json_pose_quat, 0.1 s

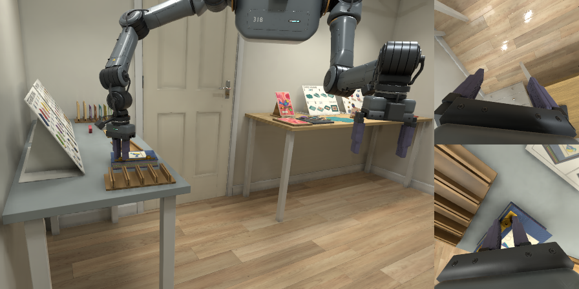R 279 -536 49, 0 0 -100, -25 -97 0, 26. L 565 234 228, 0 0 -100, 0 100 0, 94. Base. Camera 1256 -83 397, -96 -9 -27, -11 99 6
{"right": {"position": [0.279, -0.536, 0.049], "rotation": [0.000, -0.992, 0.126, 0.000], "gripper": 0.026}, "left": {"position": [0.565, 0.234, 0.228], "rotation": [0.000, 0.000, -1.000, 0.000], "gripper": 0.094}, "base": [0.000, 0.000, 0.000]}

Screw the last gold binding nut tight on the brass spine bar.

{"right": {"position": [0.279, -0.536, 0.050], "rotation": [0.000, -0.995, -0.101, 0.000]}}
